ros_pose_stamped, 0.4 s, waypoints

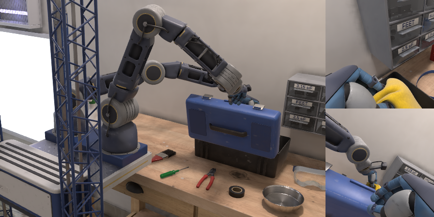R 486 -471 1234, 33 30 -89, 93 -25 27, 4, tips 12 31 105, 18 48 105, 3 47 105, -10 48 102. L 709 -511 1112, -15 -58 -80, -98 17 6, 12, tips 13 -17 104, 18 -42 105, 2 -40 106, -11 -40 103. Camera -810 -1004 1671, 79 52 -33, 56 -83 3
right_pose: {position: {x: 0.4863, y: -0.4712, z: 1.2337}, orientation: {x: -0.755, y: -0.613, z: -0.231, w: 0.012}}
right_gripper: {position: 0.0036}
right_thumb: {thumb_x: 0.0123, thumb_y: 0.0312, thumb_z: 0.1045}
right_index: {index_x: 0.0178, index_y: 0.0476, index_z: 0.1049}
right_middle: {middle_x: 0.0034, middle_y: 0.0472, middle_z: 0.1049}
right_ring: {ring_x: -0.0101, ring_y: 0.0478, ring_z: 0.1023}
left_pose: {position: {x: 0.7085, y: -0.5110, z: 1.1121}, orientation: {x: 0.616, y: -0.721, z: 0.184, w: 0.260}}
left_gripper: {position: 0.0118}
left_thumb: {thumb_x: 0.0131, thumb_y: -0.0166, thumb_z: 0.1043}
left_index: {index_x: 0.0184, index_y: -0.0417, index_z: 0.1054}
left_middle: {middle_x: 0.0024, middle_y: -0.0403, middle_z: 0.1060}
left_ring: {ring_x: -0.0113, ring_y: -0.0400, ring_z: 0.1031}

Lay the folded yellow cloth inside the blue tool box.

right_pose: {position: {x: 0.4863, y: -0.4709, z: 1.2337}, orientation: {x: -0.755, y: -0.613, z: -0.231, w: 0.012}}
right_thumb: {thumb_x: 0.0125, thumb_y: 0.0312, thumb_z: 0.1046}
right_index: {index_x: 0.0173, index_y: 0.0477, index_z: 0.1048}
right_middle: {middle_x: 0.0032, middle_y: 0.0466, middle_z: 0.1053}
right_ring: {ring_x: -0.0102, ring_y: 0.0477, ring_z: 0.1023}
left_pose: {position: {x: 0.7114, y: -0.4661, z: 1.0510}, orientation: {x: 0.639, y: -0.684, z: 0.092, w: 0.339}}
left_gripper: {position: 0.0000}
left_thumb: {thumb_x: 0.0171, thumb_y: -0.0586, thumb_z: 0.0863}
left_index: {index_x: 0.0141, index_y: -0.0174, index_z: 0.0913}
left_middle: {middle_x: 0.0053, middle_y: -0.0271, middle_z: 0.0980}
left_ring: {ring_x: -0.0105, ring_y: -0.0383, ring_z: 0.1026}
